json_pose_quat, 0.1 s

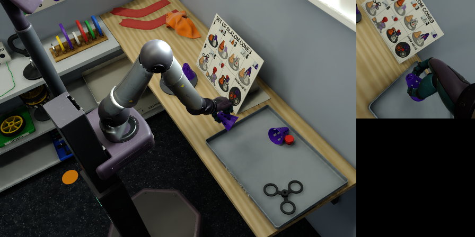R 456 -129 149, 15 -10 -98, 97 22 12, 39, tips 15 16 125, 24 67 125, 7 73 126, -10 41 61, -21 40 55. Base. Camera -191 -992 1434, 29 58 -76, 79 -60 -16
{"arm": {"position": [0.456, -0.129, 0.149], "rotation": [0.088, 0.625, 0.776, 0.008], "gripper": 0.039, "thumb": [0.015, 0.016, 0.125], "index": [0.024, 0.067, 0.125], "middle": [0.007, 0.073, 0.126], "ring": [-0.010, 0.041, 0.061], "little": [-0.021, 0.040, 0.055]}, "base": [0.000, 0.000, 0.000]}

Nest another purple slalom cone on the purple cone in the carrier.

{"arm": {"position": [0.470, -0.077, 0.159], "rotation": [0.022, 0.623, 0.780, 0.055], "gripper": 0.024, "thumb": [0.015, 0.020, 0.124], "index": [0.023, 0.065, 0.125], "middle": [0.007, 0.070, 0.125], "ring": [-0.010, 0.041, 0.060]}}
